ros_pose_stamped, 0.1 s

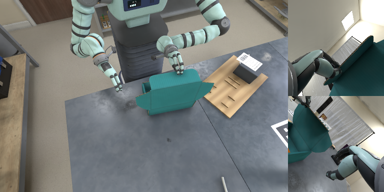R 444 -237 933, 46 8 -88, 87 17 47, 40, tips 12 13 104, 18 66 105, 3 65 105. L 500 21 988, 94 -8 -33, -33 3 -95, 0, tips 13 -32 104, 17 -42 105, 4 -43 104. Base. Camera 811 -233 1483, -45 14 -88, 33 94 -2
right_pose: {position: {x: 0.4437, y: -0.2372, z: 0.9327}, orientation: {x: 0.617, y: 0.749, z: 0.184, w: 0.158}}
right_gripper: {position: 0.0401}
right_thumb: {thumb_x: 0.0124, thumb_y: 0.0129, thumb_z: 0.1043}
right_index: {index_x: 0.0181, index_y: 0.0660, index_z: 0.1052}
right_middle: {middle_x: 0.0035, middle_y: 0.0653, middle_z: 0.1055}
left_pose: {position: {x: 0.5005, y: 0.0208, z: 0.9878}, orientation: {x: -0.552, y: 0.599, z: -0.428, w: 0.392}}
left_gripper: {position: 0.0000}
left_thumb: {thumb_x: 0.0134, thumb_y: -0.0322, thumb_z: 0.1039}
left_index: {index_x: 0.0173, index_y: -0.0416, index_z: 0.1053}
left_middle: {middle_x: 0.0044, middle_y: -0.0430, middle_z: 0.1044}
base: {forward: 0.0000, left: 0.0000, turn_left: 0.000}

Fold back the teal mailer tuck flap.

right_pose: {position: {x: 0.4441, y: -0.2376, z: 0.9324}, orientation: {x: 0.617, y: 0.749, z: 0.184, w: 0.159}}
right_gripper: {position: 0.0405}
right_thumb: {thumb_x: 0.0118, thumb_y: 0.0131, thumb_z: 0.1042}
right_index: {index_x: 0.0180, index_y: 0.0664, index_z: 0.1051}
right_middle: {middle_x: 0.0035, middle_y: 0.0654, middle_z: 0.1050}
left_pose: {position: {x: 0.5017, y: 0.0203, z: 0.9785}, orientation: {x: -0.542, y: 0.588, z: -0.442, w: 0.406}}
left_gripper: {position: 0.0004}
left_thumb: {thumb_x: 0.0172, thumb_y: -0.0561, thumb_z: 0.0925}
left_index: {index_x: 0.0156, index_y: -0.0241, index_z: 0.0967}
left_middle: {middle_x: 0.0042, middle_y: -0.0345, middle_z: 0.1000}
base: {forward: 0.0000, left: 0.0001, turn_left: 0.000}
